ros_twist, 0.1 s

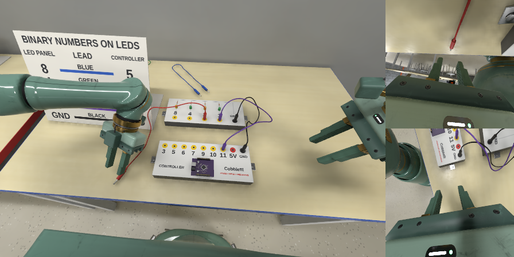R 367 -262 184, 0 35 -94, 100 0 0, 40. L 327 239 63, -64 29 -71, -41 -91 0, 34. Base. Head 5 56. Camera 193 6 485, 56 5 -83, 9 -100 0

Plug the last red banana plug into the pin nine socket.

right_twist: {linear: {x: 0.000, y: 0.000, z: 0.000}, angular: {x: 0.00, y: 0.00, z: 0.00}}
right_gripper: {position: 0.040}
left_twist: {linear: {x: 0.002, y: 0.000, z: -0.012}, angular: {x: 0.00, y: 0.00, z: 0.00}}
left_gripper: {position: 0.034}
cmd_vel: {linear: {x: 0.000, y: 0.000}, angular: {z: 0.00}}
head: {pan: 0.00, tilt: 0.00}
